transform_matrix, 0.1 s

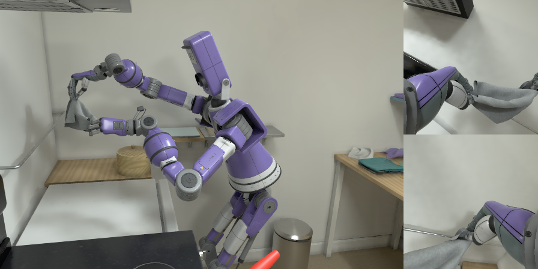R 694 -95 457, 42 12 -90, 87 -35 36, 0, tips 15 39 124, 20 51 126, 9 51 127, -12 46 119. L 616 69 361, 73 -59 -33, -68 -62 -39, 0, tips 15 -47 121, 21 -57 125, 5 -56 124, -12 -52 122. Base. Camera 534 1388 724, -25 -92 -29, -97 26 2
right matrix: 0.271 0.868 0.416 0.694 0.931 -0.346 0.117 -0.095 0.245 0.356 -0.902 0.457; gripper: 0.000; thumb: 0.015 0.039 0.124; index: 0.020 0.051 0.126; middle: 0.009 0.051 0.127; ring: -0.012 0.046 0.119
left matrix: -0.028 -0.681 0.731 0.616 -0.517 -0.617 -0.594 0.069 0.856 -0.394 -0.335 0.361; gripper: 0.000; thumb: 0.015 -0.047 0.121; index: 0.021 -0.057 0.125; middle: 0.005 -0.056 0.124; ring: -0.012 -0.052 0.122
base: 0.000 0.000 0.000

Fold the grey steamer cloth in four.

right matrix: 0.259 0.871 0.417 0.692 0.931 -0.341 0.133 -0.096 0.258 0.353 -0.899 0.451; thumb: 0.019 0.071 0.108; index: 0.019 0.031 0.116; middle: 0.005 0.039 0.120
left matrix: -0.015 -0.702 0.712 0.615 -0.552 -0.588 -0.592 0.075 0.834 -0.402 -0.379 0.366; thumb: 0.018 -0.060 0.115; index: 0.020 -0.044 0.120; middle: 0.005 -0.052 0.122; ring: -0.012 -0.053 0.122
